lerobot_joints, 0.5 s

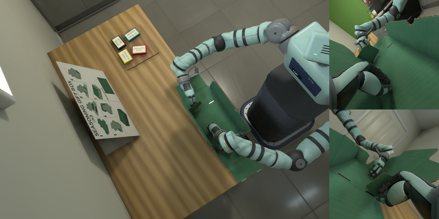R joints 52 45 -8 80 134 -85 -29, 602 -188 914, 11 57 -82, 27 77 57, 4, tips 13 31 104, 17 47 105, 3 48 105. L joints 86 29 -45 69 115 -91 -8, 595 -19 895, 0 1 -100, -8 100 1, 4, tips 13 -30 104, 18 -46 105, 4 -48 105. Torso joints 152. Base. Camera 869 200 2190, -10 -33 -94, -86 51 -9
{"right_j1.pos": 52.4, "right_j2.pos": 45.2, "right_j3.pos": -8.4, "right_j4.pos": 79.6, "right_j5.pos": 133.7, "right_j6.pos": -85.3, "right_j7.pos": -29.1, "right_grip.pos": 5, "right_thumb_x.pos": 12.7, "right_thumb_y.pos": 31.1, "right_thumb_z.pos": 104.0, "right_index_x.pos": 17.3, "right_index_y.pos": 46.8, "right_index_z.pos": 104.7, "right_middle_x.pos": 3.4, "right_middle_y.pos": 47.9, "right_middle_z.pos": 105.1, "left_j1.pos": 85.8, "left_j2.pos": 28.6, "left_j3.pos": -44.9, "left_j4.pos": 69.2, "left_j5.pos": 114.5, "left_j6.pos": -91.0, "left_j7.pos": -8.0, "left_grip.pos": 5, "left_thumb_x.pos": 13.1, "left_thumb_y.pos": -30.3, "left_thumb_z.pos": 104.4, "left_index_x.pos": 17.8, "left_index_y.pos": -46.4, "left_index_z.pos": 105.1, "left_middle_x.pos": 3.6, "left_middle_y.pos": -47.7, "left_middle_z.pos": 105.1, "t1.pos": 151.8, "forward.pos": 0.0, "left.pos": 0.0, "turn_left.pos": 0.0}

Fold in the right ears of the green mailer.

{"right_j1.pos": 51.9, "right_j2.pos": 37.8, "right_j3.pos": -9.2, "right_j4.pos": 85.2, "right_j5.pos": 121.9, "right_j6.pos": -75.6, "right_j7.pos": -33.8, "right_grip.pos": 6, "right_thumb_x.pos": 12.8, "right_thumb_y.pos": 31.2, "right_thumb_z.pos": 104.1, "right_index_x.pos": 18.2, "right_index_y.pos": 48.7, "right_index_z.pos": 105.3, "right_middle_x.pos": 3.0, "right_middle_y.pos": 48.3, "right_middle_z.pos": 104.9, "left_j1.pos": 84.9, "left_j2.pos": 28.2, "left_j3.pos": -45.0, "left_j4.pos": 68.7, "left_j5.pos": 113.7, "left_j6.pos": -90.3, "left_j7.pos": -9.1, "left_grip.pos": 6, "left_thumb_x.pos": 12.0, "left_thumb_y.pos": -31.4, "left_thumb_z.pos": 104.4, "left_index_x.pos": 17.8, "left_index_y.pos": -49.4, "left_index_z.pos": 106.1, "left_middle_x.pos": 3.0, "left_middle_y.pos": -47.8, "left_middle_z.pos": 104.8, "t1.pos": 151.0, "forward.pos": -0.2, "left.pos": 0.0, "turn_left.pos": 0.0}
